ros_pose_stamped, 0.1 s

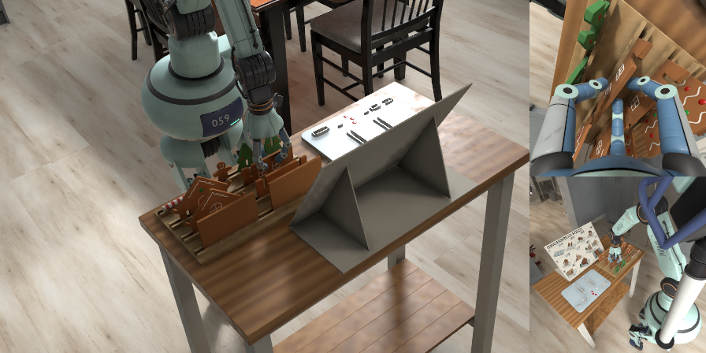R 442 -96 67, 0 0 -100, 100 -2 0, 32, tips 0 -24 147, 20 12 147, -21 12 146. Base. Camera 1593 -790 1080, -68 40 -62, 58 80 -12
pose: {position: {x: 0.4419, y: -0.0963, z: 0.0673}, orientation: {x: -0.714, y: -0.700, z: 0.001, w: 0.002}}
gripper: {position: 0.0315}
thumb: {thumb_x: 0.0000, thumb_y: -0.0240, thumb_z: 0.1466}
index: {index_x: 0.0204, index_y: 0.0119, index_z: 0.1466}
middle: {middle_x: -0.0205, middle_y: 0.0118, middle_z: 0.1463}
base: {forward: 0.0000, left: 0.0000, turn_left: 0.000}

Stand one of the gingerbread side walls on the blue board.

pose: {position: {x: 0.4412, y: -0.0965, z: 0.0645}, orientation: {x: -0.714, y: -0.700, z: 0.001, w: 0.002}}
gripper: {position: 0.0317}
thumb: {thumb_x: 0.0000, thumb_y: -0.0235, thumb_z: 0.1467}
index: {index_x: 0.0212, index_y: 0.0119, index_z: 0.1464}
middle: {middle_x: -0.0209, middle_y: 0.0119, middle_z: 0.1464}
base: {forward: -0.0003, left: -0.0002, turn_left: 0.000}
